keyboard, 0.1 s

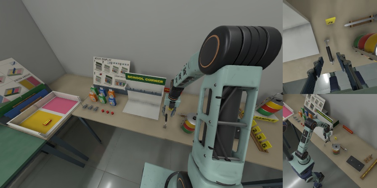R 205 615 428, 0 100 0, 97 0 -25, 52. Base. Camera 739, 0 69 73, 100 0 0

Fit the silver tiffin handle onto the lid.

> f7
